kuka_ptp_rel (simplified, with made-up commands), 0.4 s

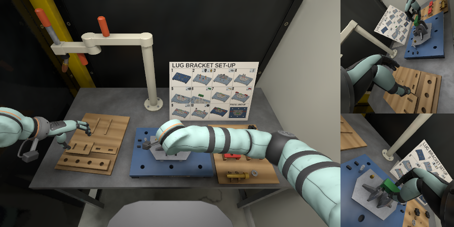R joints 50 22 -69 114 60 -126 131, 381 0 165, 0 -1 -100, 100 -4 0, 7, tips 14 25 104, 14 52 105, 6 38 53. L joints 73 101 -104 129 78 -20 15, 347 318 213, 0 -1 -100, -77 64 0, 60, tips 13 -3 104, 20 -75 105, 5 -75 105. Torso joints 365. Base. Head 0 50. Camera 82 2 690, 62 0 -78, 0 -100 0

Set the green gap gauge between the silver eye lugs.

R: PTP_REL {A1 0.04, A2 0.81, A3 -0.41, A4 0.29, A5 -0.76, A6 1.77, A7 -1.54}
R: GRIP(0.0)
L: GRIP(59.7)
